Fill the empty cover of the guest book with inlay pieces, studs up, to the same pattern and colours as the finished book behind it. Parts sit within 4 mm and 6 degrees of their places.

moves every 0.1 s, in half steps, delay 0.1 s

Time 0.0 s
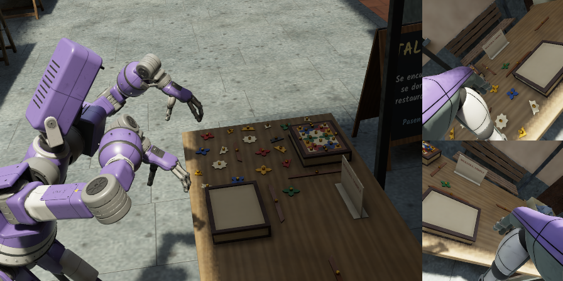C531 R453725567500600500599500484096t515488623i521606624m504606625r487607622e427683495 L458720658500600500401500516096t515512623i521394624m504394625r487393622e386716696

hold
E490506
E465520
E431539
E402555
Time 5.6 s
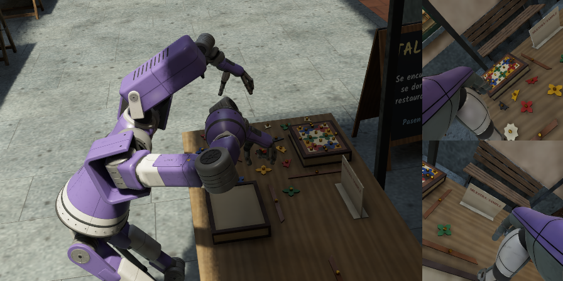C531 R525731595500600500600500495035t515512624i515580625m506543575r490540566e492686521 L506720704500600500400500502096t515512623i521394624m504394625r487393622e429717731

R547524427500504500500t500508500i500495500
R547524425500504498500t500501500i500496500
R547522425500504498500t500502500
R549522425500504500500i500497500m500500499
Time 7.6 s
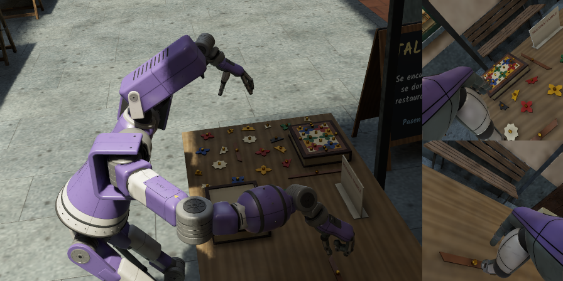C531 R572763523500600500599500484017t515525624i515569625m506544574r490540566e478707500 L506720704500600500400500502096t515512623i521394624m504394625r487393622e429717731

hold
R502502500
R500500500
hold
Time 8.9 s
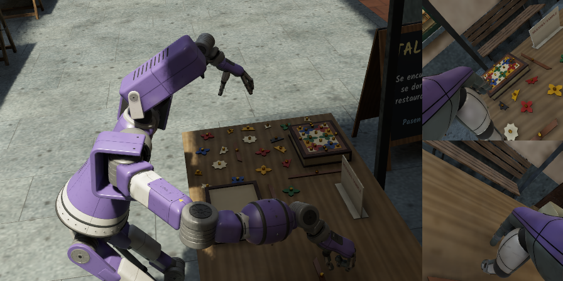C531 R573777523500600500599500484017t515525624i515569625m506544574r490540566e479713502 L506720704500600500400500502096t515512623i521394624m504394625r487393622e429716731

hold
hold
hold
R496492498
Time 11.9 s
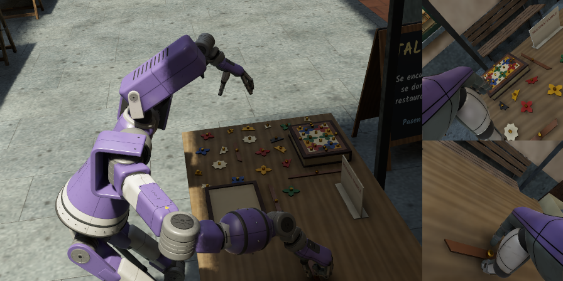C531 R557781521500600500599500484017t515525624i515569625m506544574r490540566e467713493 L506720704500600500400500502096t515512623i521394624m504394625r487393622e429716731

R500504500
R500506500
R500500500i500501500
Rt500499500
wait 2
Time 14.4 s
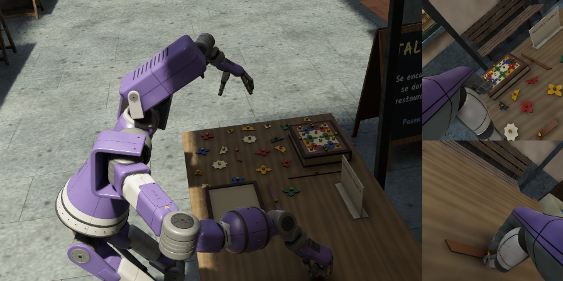C531 R557780521499600500599501484003t515533625i516557626m506544574r490540566e468712493 L506720704500600500400500502096t515512623i521394624m504394625r487393622e429716731

Rt501510496i502489495m500500497r500500497
Rt501511497
Rt501511497m500500497r500500497
Rm500500497r500500497
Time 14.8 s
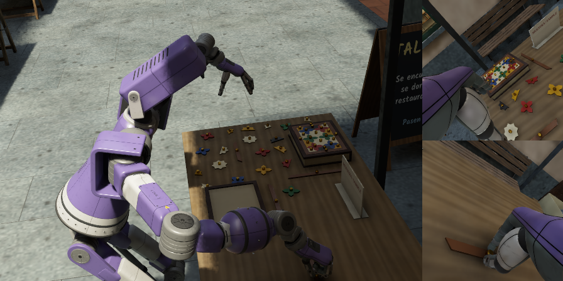C531 R557780521499600500599501484001t515534624i516556625m506544572r490540563e468712493 L506720704500600500400500502096t515512623i521394624m504394625r487393622e429716731

Rm500500497
Rm500500497r500500497
hold
R500490500m500500497r500501497
R500476500
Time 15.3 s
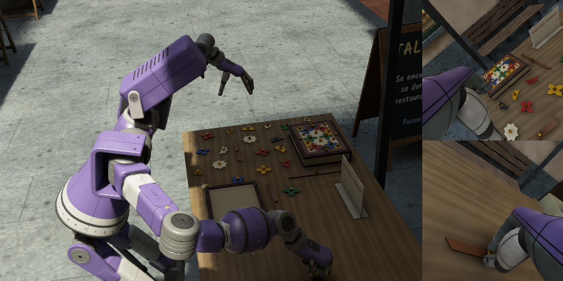C531 R557780521499600500599501484001t515534624i516556625m506544568r490540560e468712493 L506720704500600500400500502096t515512623i521394624m504394625r487393622e429716731

R498458502500500498500m500500497r500501498
R495442510500496498500
R486440525500490500500m500500497r500501499
R475446544500484500500
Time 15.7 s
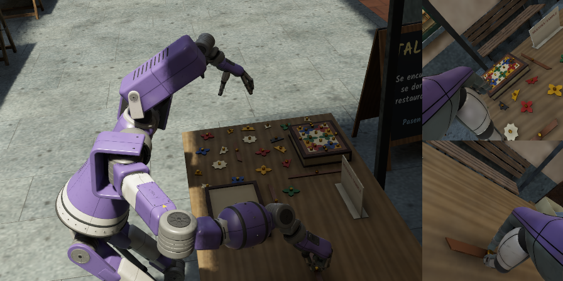C531 R557772522500600500599500485001t515534624i516556625m506545565r490541557e466710492 L506720704500600500400500502096t515512623i521394624m504394625r487393622e429716731

R464458558500478500500
R460462563500476502500r500501499
R460466565500474502500
R461472568500472500500
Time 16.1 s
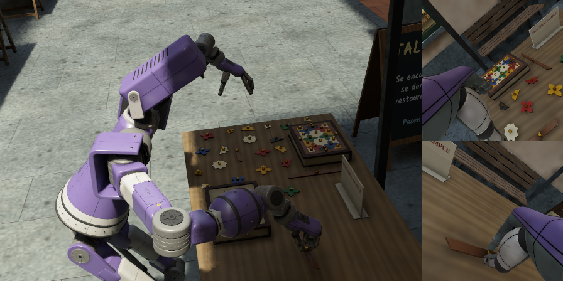C531 R550762533500600500600500499001t515534624i516556625m506545563r490542556e463707490 L506720704500600500400500502096t515512623i521394624m504394625r487393622e429716731

R461482570500472500500
R461492570502470502500e506492502
R461498570502468502500e508492505
R461500568500468500500
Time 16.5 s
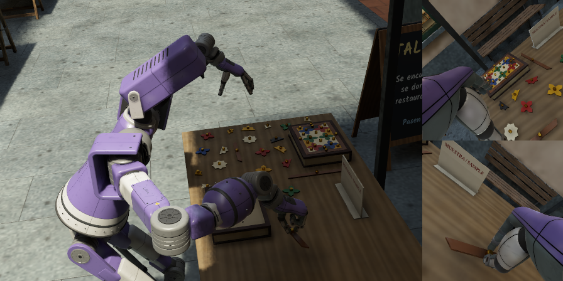C531 R542758547500600500598500520001t515534624i516556625m506545563r490543556e463705490 L506720704500600500400500502096t515512623i521394624m504394625r487393622e429717732

R459500569500468500500
R457502567500468502500
R457500567502468502500
R459500569502466500500
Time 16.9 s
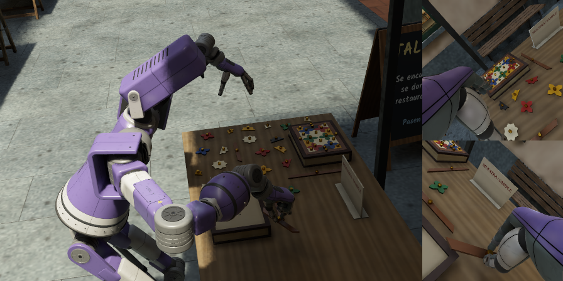C531 R533758562500600499591500542001t515534624i516556625m506545563r490543556e466705491 L506720704500600500400500502096t515512623i521394624m504394625r487393622e429716731

R459502567500468500500
R459502567500468500500
R461500568500468500500e529496520
R463500568500468500500e532494524
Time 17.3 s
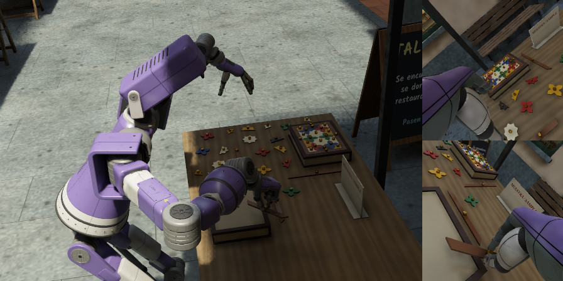C531 R524758576500600499578500563001t515534624i516556625m506545563r490543556e471706494 L506720704500600500400500502096t515512623i521394624m504394625r487393622e429716731

R461500568500468502500
R461502568502468502500
R459502567502468500500
R457502567500468500500
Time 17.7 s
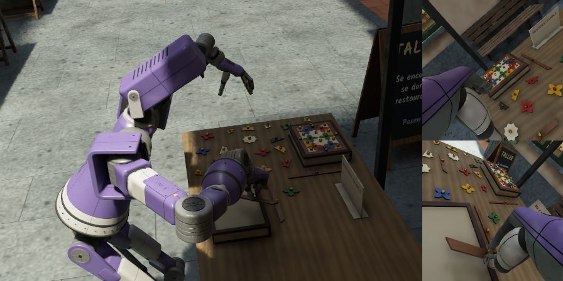C531 R516758591500600500561500579001t515534624i516556625m506545563r490543556e478706500 L506720704500600500400500502096t515512623i521394624m504394625r487393622e429716731

R459500567500468500500
R459498569500468500500
R461500568500468500500e541496549
R459502569500468500500e540496555
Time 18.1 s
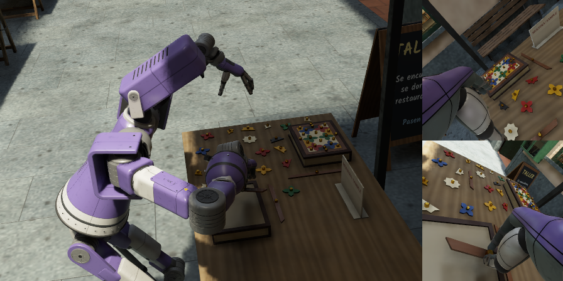C531 R507758605501600499540500591001t515534624i516556625m506545563r490543556e486707509 L506720704500600500400500502096t515512623i521394624m504394625r487393622e429716731

R464510560502472502500
R473520546502478502500
R480530531500484500500
R487526517500490500500
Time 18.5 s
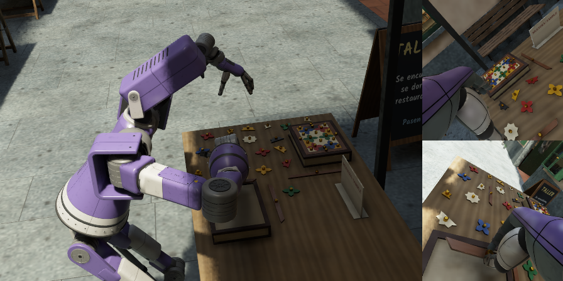C531 R500761618500600500521500598001t515534624i516556625m506545563r490543556e493707520 L506720704500600500400500502096t515512623i521394624m504394625r487393622e429716731

R493518510
R498510504502498500500
hold
hold
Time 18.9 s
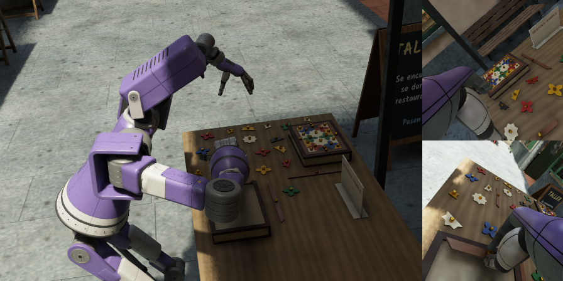C531 R498765621500600500516500599001t515534624i516556625m506545563r490543556e494710522 L506720704500600500400500502096t515512623i521394624m504394625r487393622e429716731

hold
R500504500
R500508500
R500510500
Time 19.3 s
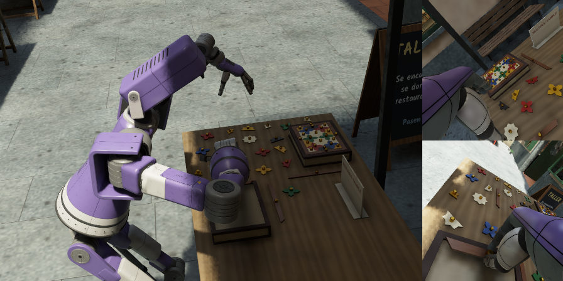C531 R498765621500600500515500599001t515534624i516556625m506545563r490543556e494711522 L506720704500600500400500502096t515512623i521394624m504394625r487393622e429716731

R500508502
R498506502
hold
hold
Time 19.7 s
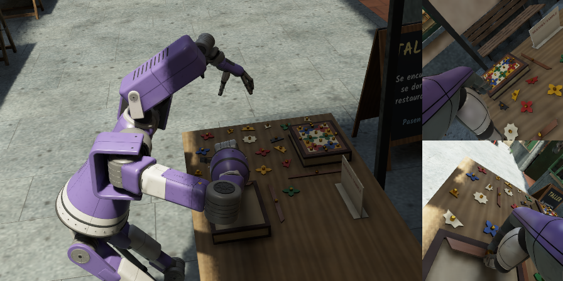C531 R498767621500600500516500599001t515534624i516556625m506545563r490543556e494712523 L506720704500600500400500502096t515512623i521394624m504394625r487393622e429716731

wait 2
R502502500
hold
R500504500498500500500
R498504500
R498504500
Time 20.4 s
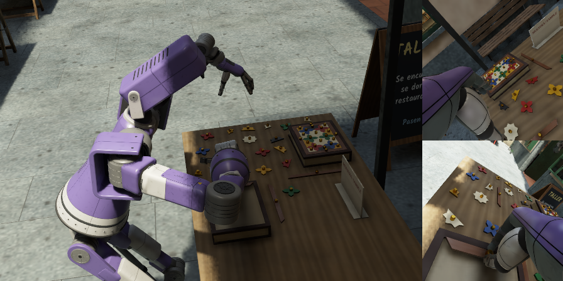C531 R498767621500600500516500599001t515534624i516556625m506545563r490543556e494712523 L506720704500600500400500502096t515512623i521394624m504394625r487393622e429716731

R500504500
R500504500
R500504500
R500504500
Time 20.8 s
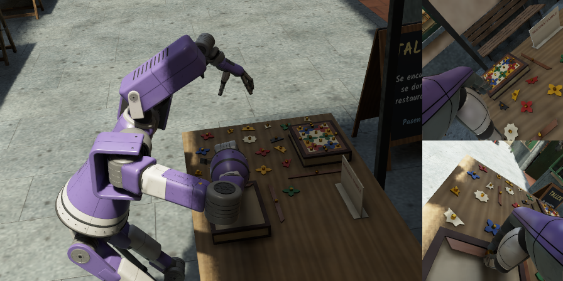C531 R498768621500600499516501599001t515534624i516556625m506545563r490543556e494712523 L506720704500600500400500502096t515512623i521394624m504394625r487393622e429716731

hold
R500502500
R500502500
R500504500
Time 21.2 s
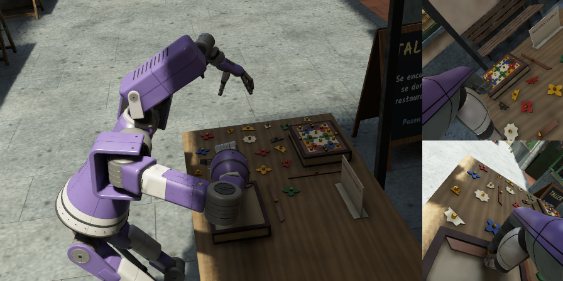C531 R498769621500600499516501599001t515534624i516556625m506545563r490543556e494713523 L506720704500600500400500502096t515512623i521394624m504394625r487393622e429716731

hold
R500500500t500512496i501491497
hold
hold
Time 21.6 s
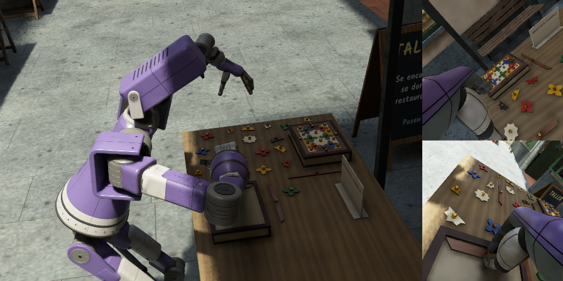C531 R498769621500600499516501599001t515534624i516556625m506545563r490543556e494713523 L506720704500600500400500502096t515512623i521394624m504394625r487393622e429716731

hold
hold
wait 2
R500500502
R500500504
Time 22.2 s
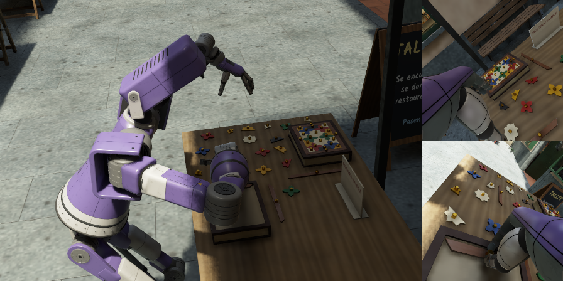C531 R498769621500600499516501599001t514534624i516556625m506545563r490543556e494713523 L506720704500600500400500502096t515512623i521394624m504394625r487393622e429716731

R500500506
hold
R498500506
Rt502512497i501493498
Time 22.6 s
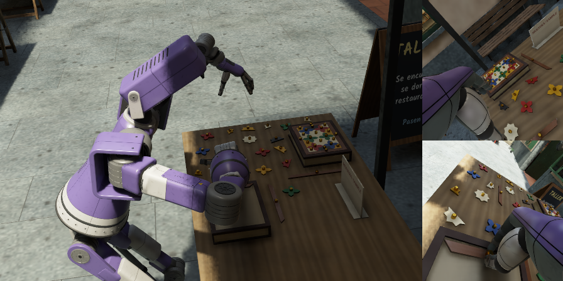C531 R498769621500600499516501599001t514533624i516555625m506545563r490543556e495713523 L506720704500600500400500502096t515512623i521394624m504394625r487393622e429716731

R498500506
hold
R500502504
hold
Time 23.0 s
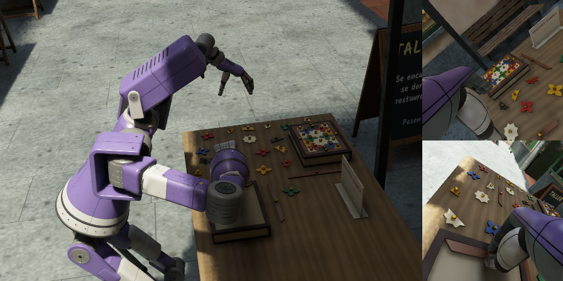C531 R497769622500600499515501599001t515534624i516556625m506545563r490543556e495713524 L506720704500600500400500502096t515512623i521394624m504394625r487393622e429716731

hold
Rt501509497i501493498
R500502498t500503499i500498499
Rt500499500i500501500
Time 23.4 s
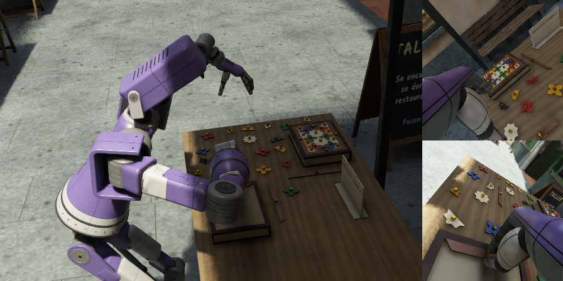C531 R497769622500600499515500599001t515534624i516556625m506545563r490543556e495713524 L506720704500600500400500502096t515512623i521394624m504394625r487393622e429716731

Rt500499500i500501500
R500500500t500498500i500502500
Rt500498500i499503500
R500496500t500495500i499508500m500500502r500499502
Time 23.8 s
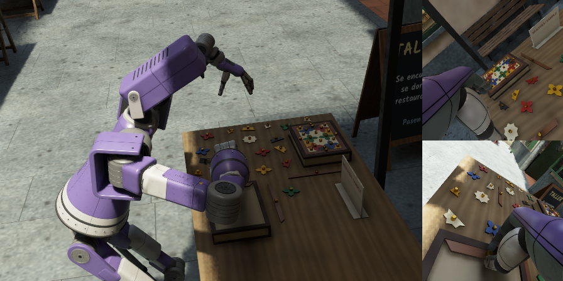C531 R497769622500600499516501599004t514532624i516557625m506545563r490543556e495713524 L506720704500600500400500502096t515512623i521394624m504394625r487393622e429716731

R500492500t501494500i499511500m500498504r500499505
R502484500t501496500i500508500m500499507r500497506
R500478500i500504500m500500504r500498506
R500474500m500500503r500499505
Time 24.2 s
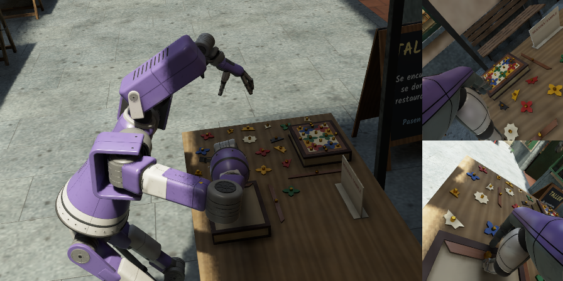C531 R498767622500600499516501599014t515526624i515567625m506543567r490541560e495712524 L506720704500600500400500502096t515512623i521394624m504394625r487393622e429716731

R500474500m500500502r500500504
R500478500
R500484500m500500502
R500492500m500500502
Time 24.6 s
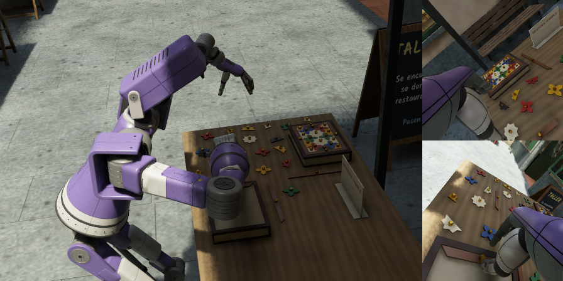C531 R497762622500600499516501599015t515526624i515568625m506543570r490540565e495709524 L506720704500600500400500502096t515512623i521394624m504394625r487393622e429716731

Rm500500502
Rm500500502
Rm500500502
R500498500 L500498500
R500488500m500501501e496504498 L500488500e504496498
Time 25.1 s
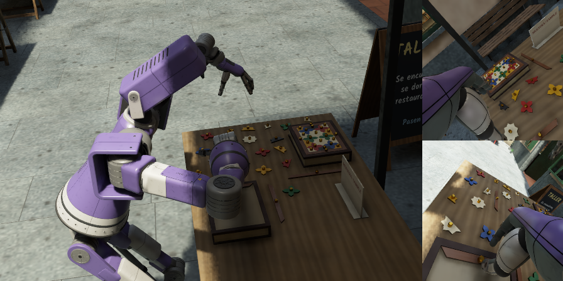C531 R497761622500600499516501599014t515526624i515568625m506543573r490540566e495708524 L506720704500600500400500502096t515512623i521394624m504394625r487393622e429716731

R502470500500500498500m500501501e490504499 L498470500500500498500e506484498
R502454500e486492499 L498454500e506468498
R500444500e486480501 L498444500e506456498
R500446500e486474501 L500444500e504452500
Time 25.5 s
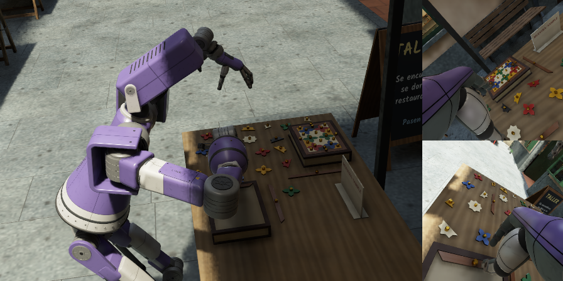C531 R498753622501600499516500599015t515526624i515568625m506544574r490540566e494708524 L506712704501600500400501502096t515512623i521394624m504394625r487393622e430713731

R500454500e484474501 L500452500e500454500
R500462500e482476503 L500462500e496458498
R500474500e478480503 L502476500e494466496
R498492500500500502500e482496501 L504492500500500502500e496482496
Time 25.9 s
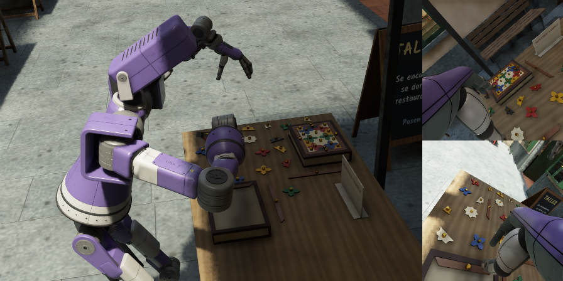C531 R498743622501600499515500599015t515526624i515568625m506544574r490540566e490702524 L506702704501600500400501502096t515512623i521394624m504394625r487393622e430703731

R498506500e492508501
hold
hold
hold
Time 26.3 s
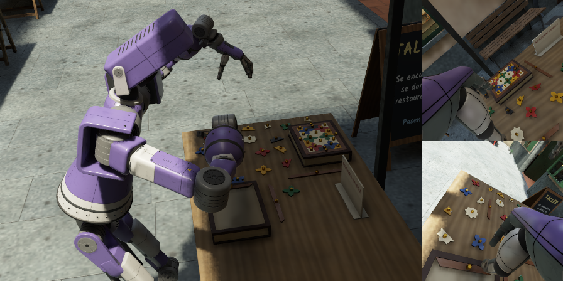C531 R498744622500600499516501599015t515526624i515568625m506544574r490540566e488702525 L506702704500600500400500502096t515512623i521394624m504394625r487393622e430701731

R503496488500506500500
R508494476500514500500
R513494461500522500500
R515494449500530500500
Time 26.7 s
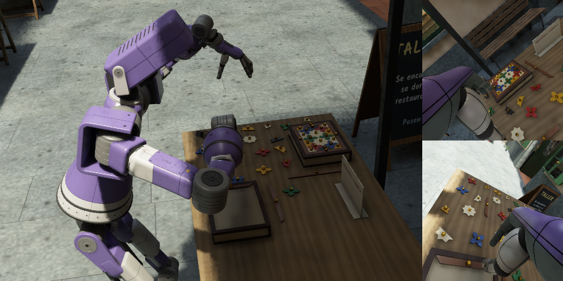C531 R499743619500600499522501598015t515526624i515568625m506544574r490540566e487702522 L506702705500600500400500502096t515512623i521394624m504394625r487393622e430701731

R516494443502534498500
R516492439502536500500
R516492439500534500500
R518492439498534500500 L500500500
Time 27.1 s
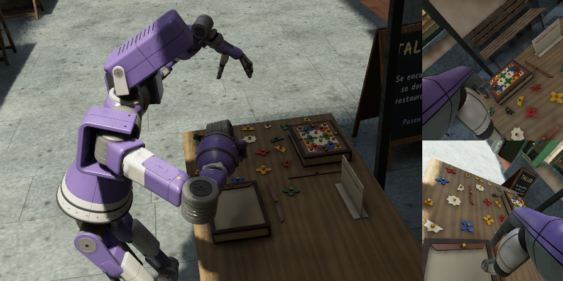C531 R502741606500600501546500589015t515526624i515568625m506544574r490540566e480701512 L506702704500600500400500502096t515512623i521394624m504394625r487393622e430701731

R518492439500536500500
R518490437500536500500
R516490435502536500500
R514490435504536502500
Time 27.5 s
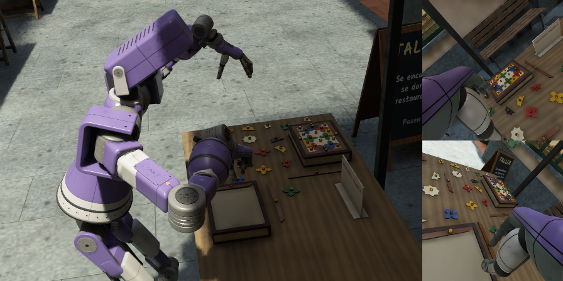C531 R506740593500600501567499574015t515526624i515568625m506544574r490540566e473700503 L506702704500600500400500502096t515512623i521394624m504394625r487393622e430701731

R510492435506534504500
R507492432508534505500
R504492434510532505500
R504492434510532505500
